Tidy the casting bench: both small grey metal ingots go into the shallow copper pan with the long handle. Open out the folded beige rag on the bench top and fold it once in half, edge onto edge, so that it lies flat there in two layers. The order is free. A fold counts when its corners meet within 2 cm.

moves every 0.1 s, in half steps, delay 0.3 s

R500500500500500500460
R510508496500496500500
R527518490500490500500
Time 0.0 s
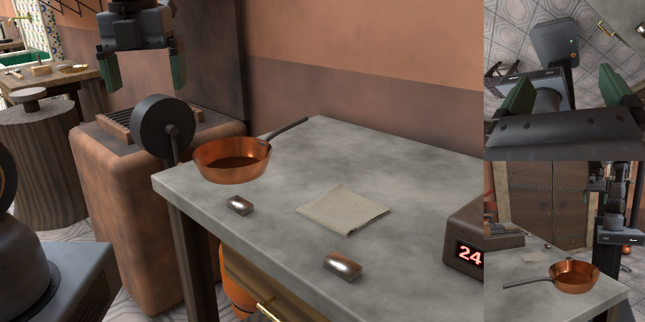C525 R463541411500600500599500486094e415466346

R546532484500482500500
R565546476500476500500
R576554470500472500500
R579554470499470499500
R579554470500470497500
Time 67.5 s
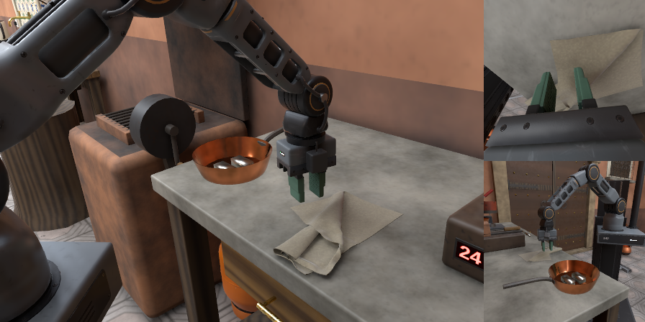C525 R525603427499600499594501534030e472500389

R505500460499536499500
R506500459499536499500
R505500457500534500500
R503498459500534500500
R505498460500536500500
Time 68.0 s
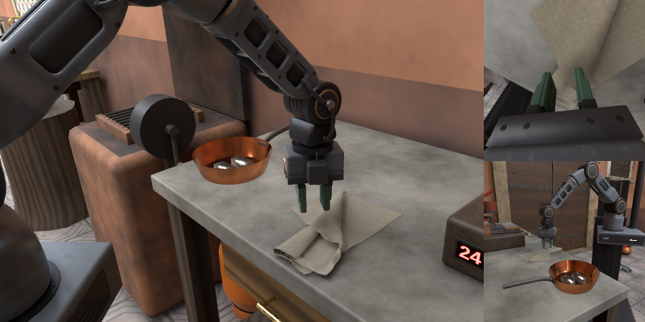C525 R527602416499600500600501501030e472497384

R505498460500536500500
R506500459500534500500
R503500459500534500500
R505498463499536499500
R504498467499534499500
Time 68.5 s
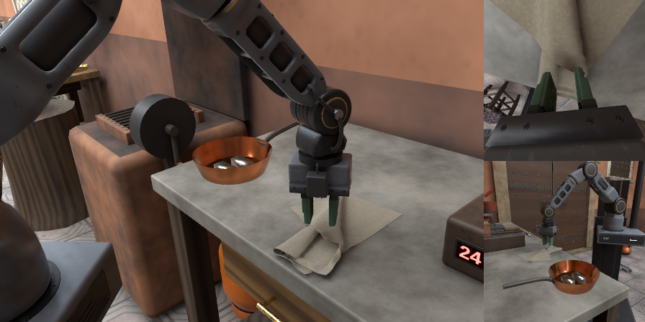C525 R528602405499600500595501468030e473494378

R502502472500528500500
R504504473500522500500
R504512473
R504518470
R502514480500500500500
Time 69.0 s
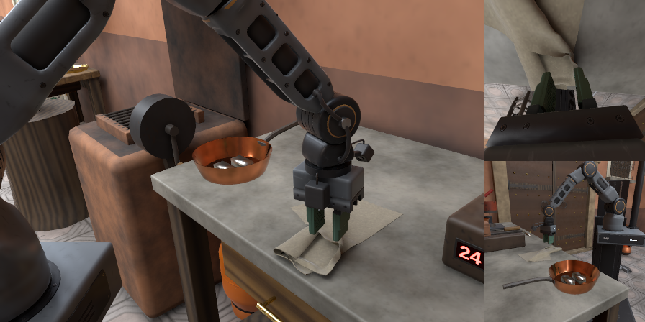C525 R529602395500600500580500440030e474492373

hold
hold
hold
R501514504504496504500
R503528511507492507500
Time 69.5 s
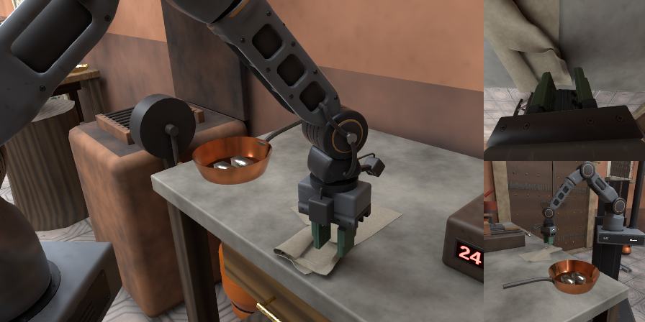C525 R530605390500600500577500436030e475493371

R503530508506494506500
R501524504
R500520500
R500518500
R500510500
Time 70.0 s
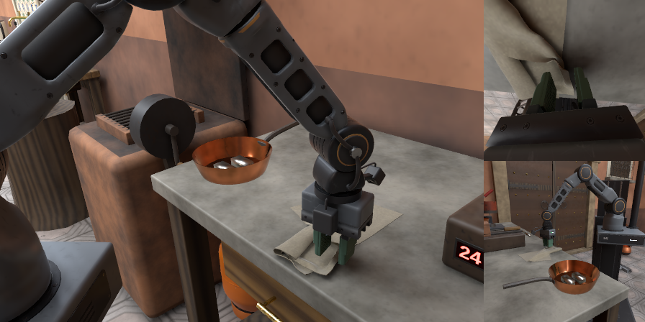C525 R531610391496600503579505439030e478497372

hold
hold
R500500500500500500492
hold
hold
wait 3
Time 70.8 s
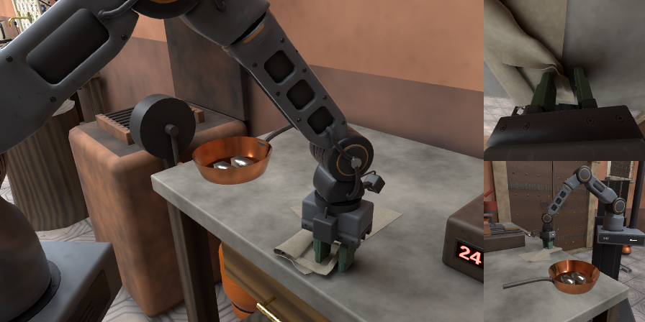C525 R531613391496600504579505439030e480499372

R500500500500500500491
hold
hold
hold
hold
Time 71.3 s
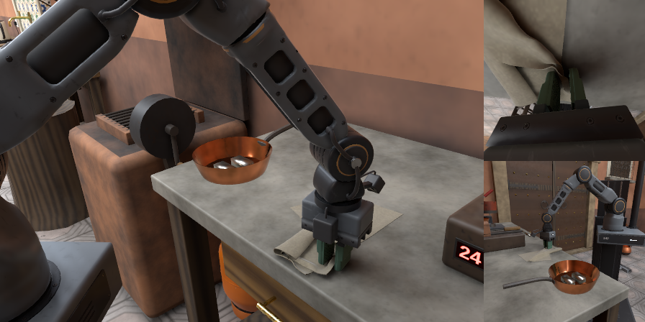C525 R531613391496600504579505439013e480499372

hold
R500500500500500500494
R500500500500500500494
R500500500500500500494
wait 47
R497488503499504499500
R492470509497512497500
R486456514496516496500
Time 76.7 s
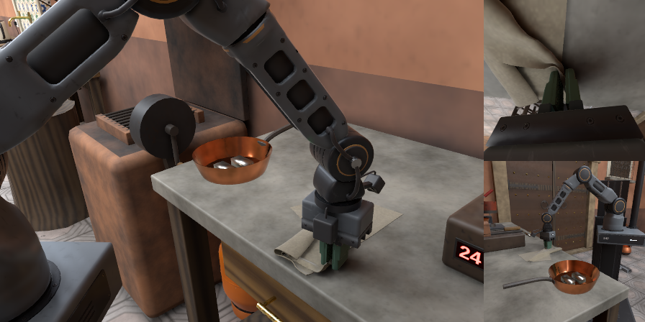C525 R531613391496600504579505439008e480499372

R485450519493518496500
R479448524494518497500
R471446530499516499500
R464444538500514500500
R463448542500512500500
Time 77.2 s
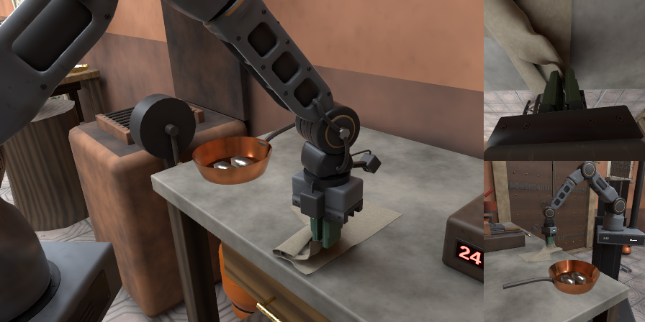C525 R528603395500600500571500429008e475493373

R463458545501508501500
R463468545501504501500
R461476546
R460480547
R464484543
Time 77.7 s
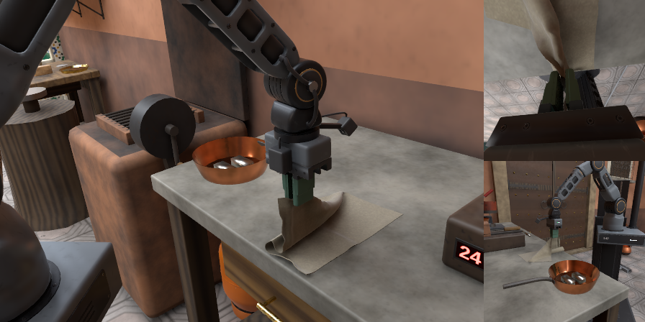C525 R519591404500600500563500422008e463484375

R471488536
R482494522
R492498509
hold
hold
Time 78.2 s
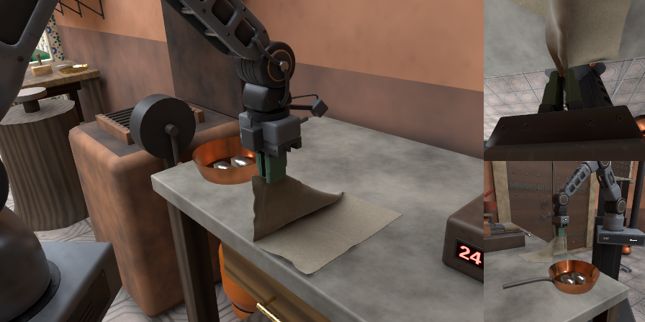C525 R508586416500600500563500422008e457481378

hold
hold
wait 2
R514504483504500504500
R526510464511500508500
R533516451514502511500
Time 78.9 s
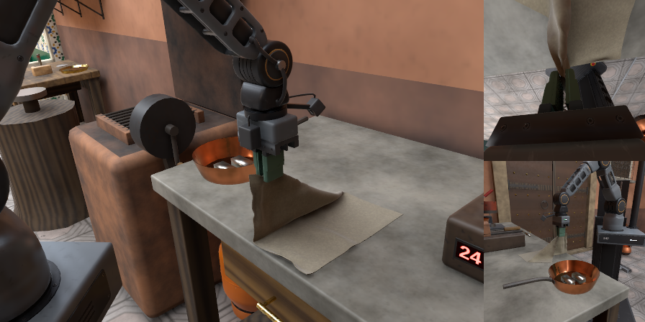C525 R508585417500600500563500422008e456481379

R532518450516502512500
R530524454517500514500
R527530457517500514500
R525534460520500514500
R522538463522500515500
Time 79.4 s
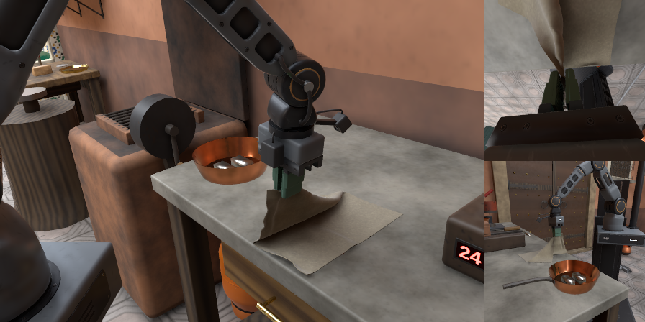C525 R515589406491599512561515422008e462483374

R519542466520500517500
R518544470520500517500
R514538477519500512500
R508530483516500510500
R505526489511500508500
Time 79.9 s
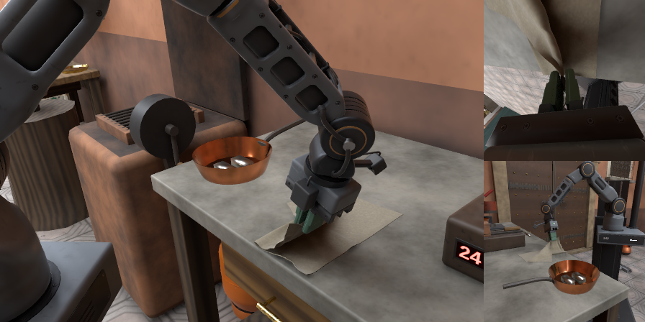C525 R521599396476592530557538427008e475491367

R504526490507500507500
R504526490504500504500
R504524493503500503500
R501514496
hold
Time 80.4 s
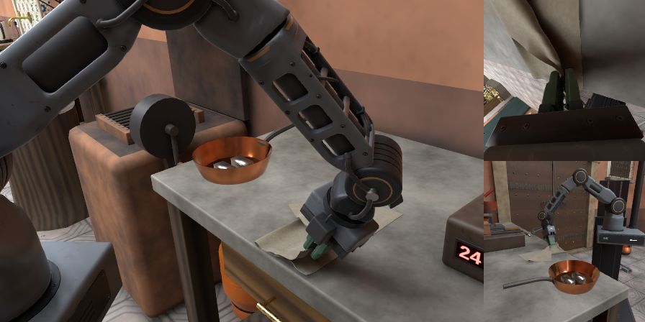C525 R524608392468586540553551433008e484501363

hold
R500500500
R500500500500500500510
R500500500
hold
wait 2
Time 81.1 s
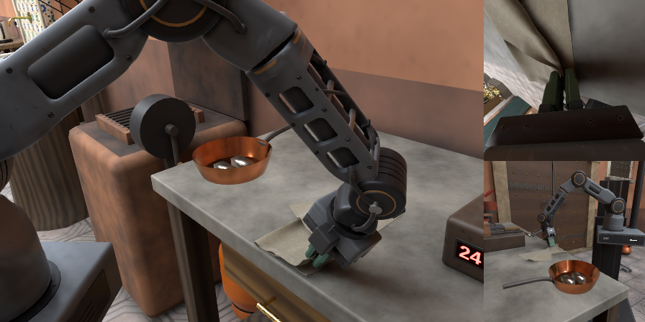C525 R524610391467585541553553433008e486504362

hold
R500498500
R504488496
R507478493
R506476494497498494500
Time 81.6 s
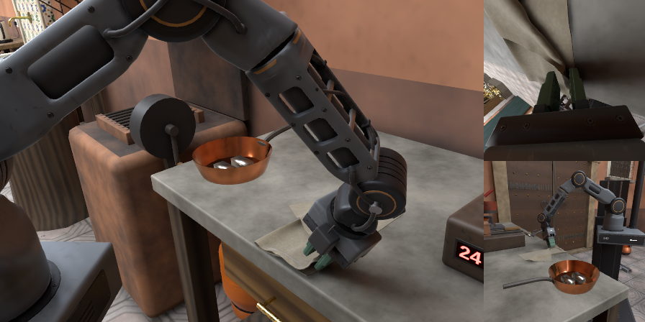C525 R524610391467585541553553433018e486504362

R501478499494494489500
R499470510490490482500
R499464518485486478518
R498474523487478479500
R498490523491470483500
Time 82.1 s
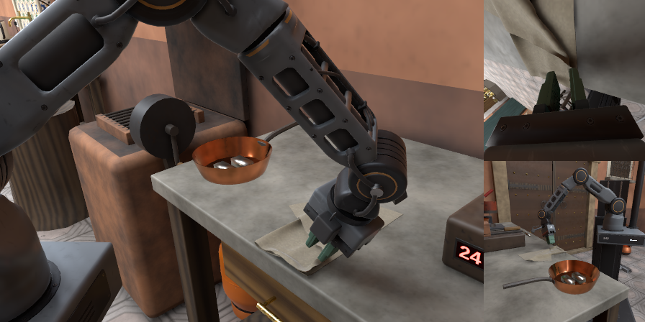C525 R525605390471588538558547433018e483500362

R499500530494466489500
R498500540496466490500
R497502544494466489500
R497502544494466489500
R497502544494468489500
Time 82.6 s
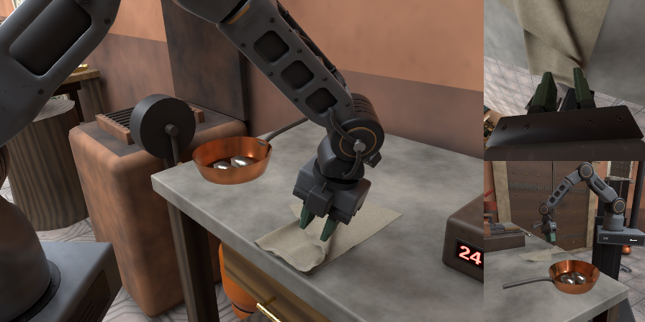C525 R525600396479595525577532445027e477494368

R498500545496468487500
R499500544497466489500
R498500542496466490500
R498500542494468489500
R497500544496466487500
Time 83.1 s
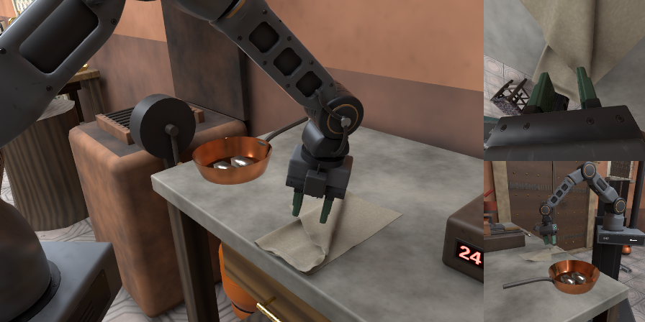C525 R524600410484598513595519474036e475495377

R497500544496466487500
R498502542494466489500
R499502533496468490500
R500502523497470489500
R498506526497478492500
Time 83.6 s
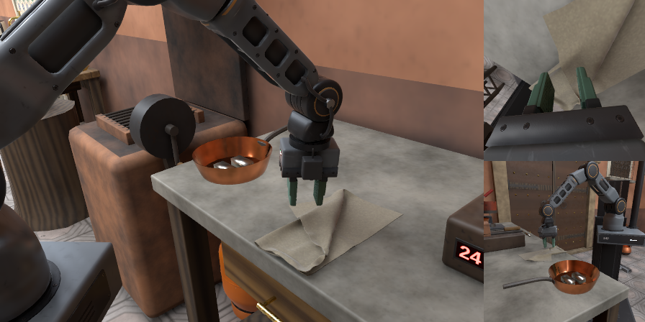C525 R523601420491599505600509502036e472497384

R495514534499486496500
R494526530500494497500
R492532523
R495520511500500500500
R497506503
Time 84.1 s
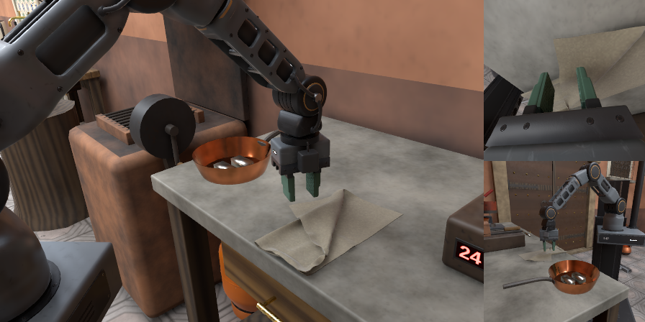C525 R522603430498600500596501526036e470499390

hold
R500500500
R500502503500500500497
R497508511500502500497
R495516517500504500500
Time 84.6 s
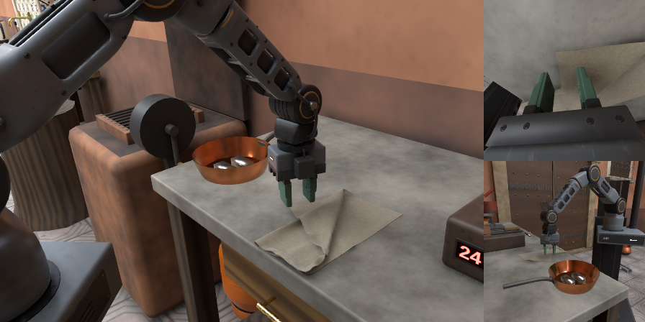C525 R521607432499600500596501527036e471502392

R495522514
R497520509
R500510503
hold
hold
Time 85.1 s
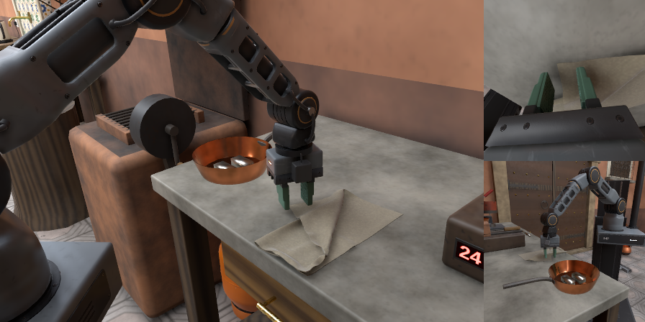C525 R520610435499600500597501525036e471504394

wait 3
R500502500497500500500
R499504499
R497506500
R499506501
R500506500
